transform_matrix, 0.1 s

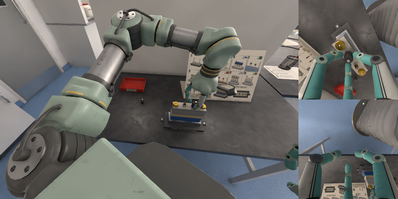R 326 -205 1032, 0 0 -100, 0 100 0, 41, tips 0 -29 146, 24 14 146, -24 14 146. L 470 78 977, 0 0 -100, -90 -44 0, 29, tips 0 23 147, 19 -11 147, -19 -11 147. Base. Head 37 46. Camera 90 48 1332, 56 42 -72, 60 -80 0
right matrix: -1.000 0.000 -0.002 0.326 0.000 1.000 0.000 -0.205 0.002 0.000 -1.000 1.032; gripper: 0.041; thumb: 0.000 -0.029 0.146; index: 0.024 0.014 0.146; middle: -0.024 0.014 0.146
left matrix: 0.437 -0.899 -0.001 0.470 -0.899 -0.437 0.005 0.078 -0.005 -0.001 -1.000 0.977; gripper: 0.029; thumb: 0.000 0.023 0.147; index: 0.019 -0.011 0.147; middle: -0.019 -0.011 0.147
base: 0.000 0.000 0.000
head: 0.642 0.800

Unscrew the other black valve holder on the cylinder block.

right index: 0.025 0.014 0.147; middle: -0.025 0.014 0.147
left matrix: 0.541 -0.841 -0.003 0.470 -0.841 -0.541 0.005 0.077 -0.006 -0.001 -1.000 0.974; gripper: 0.020; thumb: 0.000 0.018 0.147; index: 0.015 -0.009 0.147; middle: -0.015 -0.008 0.147
head: 0.640 0.800
